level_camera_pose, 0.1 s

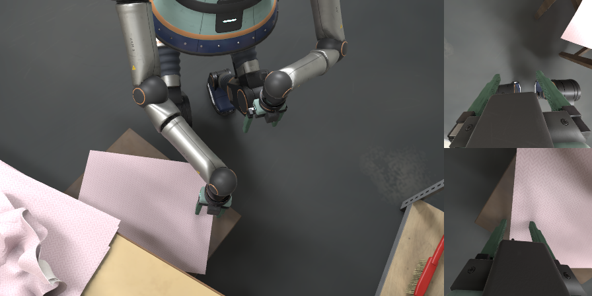R 95 1169 312, -7 100 -6, -99 -6 10, 50. L 239 1094 560, 0 100 0, -96 0 -28, 80. Camera 1629, 10 91 40, 99 -11 0
R524792328493600494401494510050 L560774390500600500404500472080

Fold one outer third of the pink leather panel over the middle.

R524793328
